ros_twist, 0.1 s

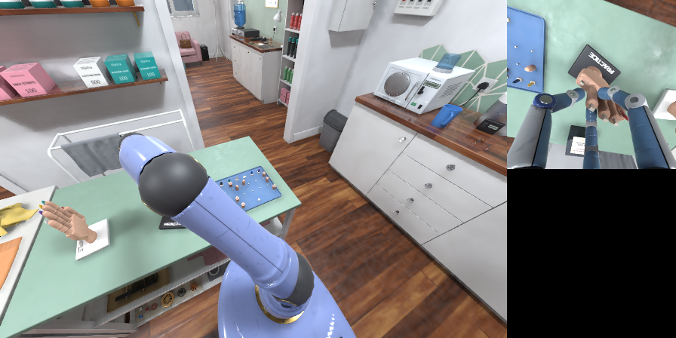R 503 259 177, 0 0 -100, 25 97 0, 24, tips 0 -20 146, 18 9 147, -18 10 146. Base. Camera 13 117 731, 62 -30 -72, -43 -90 0

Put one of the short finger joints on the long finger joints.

twist: {linear: {x: 0.001, y: 0.001, z: 0.027}, angular: {x: 0.00, y: 0.00, z: 0.00}}
gripper: {position: 0.025}
thumb: {thumb_x: 0.000, thumb_y: 0.000, thumb_z: 0.000}
index: {index_x: 0.013, index_y: 0.010, index_z: 0.001}
middle: {middle_x: 0.000, middle_y: 0.000, middle_z: 0.000}
cmd_vel: {linear: {x: 0.000, y: 0.000}, angular: {z: 0.00}}
